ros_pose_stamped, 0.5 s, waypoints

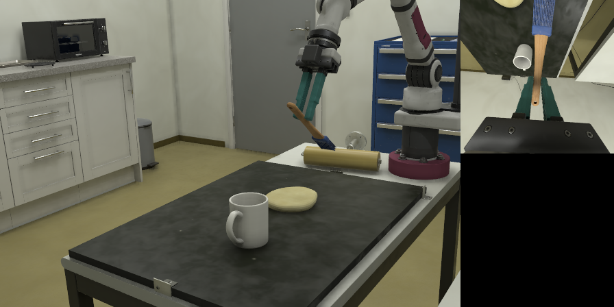R 577 -65 259, 51 -2 -86, 3 100 0, 16. Camera 1503 445 479, -77 -58 -27, -59 80 -4
pose: {position: {x: 0.5771, y: -0.0645, z: 0.2588}, orientation: {x: 0.017, y: 0.964, z: -0.004, w: 0.264}}
gripper: {position: 0.0158}

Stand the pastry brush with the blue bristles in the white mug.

pose: {position: {x: 0.7060, y: -0.1080, z: 0.2875}, orientation: {x: -0.101, y: 0.879, z: 0.051, w: 0.463}}
gripper: {position: 0.0000}
